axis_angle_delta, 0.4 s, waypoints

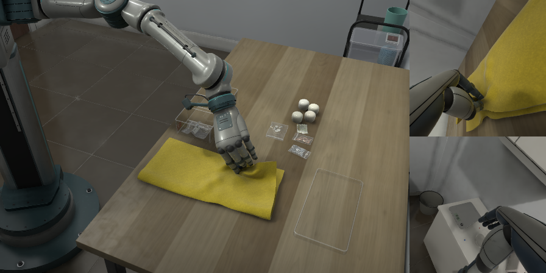R 499 0 354, 0 0 -100, 98 -17 0, 93, tips 15 -10 122, 21 103 119, 4 105 123, -13 105 119, -28 101 98. L 605 692 20, 18 40 -90, -96 27 -7, 0, tips 14 -47 121, 22 -60 122, 4 -44 121, -13 -48 120, -28 -50 106. Camera 1244 466 658, -75 17 -63, 21 98 1

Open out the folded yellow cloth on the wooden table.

right position: 0.0 0.1 0.0
left position: 0.5 -0.2 1.6; rotation: -0.17 0.74 0.65 0.6; thumb: 0.8 -3.7 -2.6; index: -0.2 2.5 -1.0; middle: 0.1 0.9 -0.6; ring: 0.0 0.0 0.0; little: 0.0 -0.1 0.1
